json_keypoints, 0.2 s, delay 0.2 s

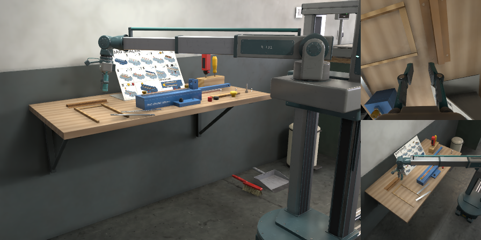R 644 -786 908, 15 -2 -99, -20 -98 -1, 36. Base. Camera 1324 870 1227, -55 -79 -27, -82 57 -1
{"arm": {"points": [626.5, -783.5, 1026.9, 649.7, -758.3, 908.5, 638.6, -813.4, 907.9]}, "base": [0.0, 0.0, 0.000]}

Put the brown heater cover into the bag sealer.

{"arm": {"points": [663.6, -851.7, 992.0, 689.5, -823.8, 874.7, 688.0, -880.0, 874.5]}, "base": [-0.1, 0.0, 0.000]}
